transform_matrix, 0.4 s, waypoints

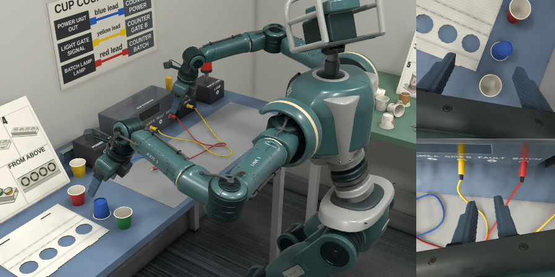R 585 13 116, 34 10 -93, 27 -96 0, 24. L 416 535 153, 49 8 -87, 16 -99 0, 80. Base. Camera -502 1324 940, 51 -71 -49, -82 -58 -2
right matrix: 0.898 0.275 0.343 0.585 0.256 -0.962 0.098 0.013 0.357 0.000 -0.934 0.116; gripper: 0.024
left matrix: 0.855 0.157 0.494 0.416 0.135 -0.988 0.079 0.535 0.500 -0.001 -0.866 0.153; gripper: 0.080
base: 0.000 0.000 0.000

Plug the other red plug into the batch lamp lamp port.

right matrix: 0.676 0.677 0.290 0.531 0.619 -0.736 0.275 0.124 0.400 -0.007 -0.917 0.118
left matrix: 0.856 0.156 0.493 0.416 0.135 -0.988 0.079 0.535 0.499 -0.001 -0.867 0.153
